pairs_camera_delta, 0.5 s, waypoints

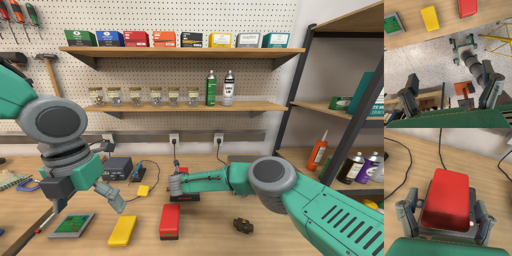R -61 276 724, -2 24 97, 100 -1 3, 108. L -227 184 290, 0 93 38, 100 0 0, 116. Base. Head 0 22. Camera 633, 0 -93 -38

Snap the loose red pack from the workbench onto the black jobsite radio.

R: position x=-2 y=+12 z=-91 rotation rx=-0.2 ry=+0.0 rz=+0.0 grip=+5 | L: position x=+0 y=+0 z=+0 rotation rx=+0.0 ry=+0.0 rz=+0.1 | base forward=+0 left=+0 turn_left=+0.0
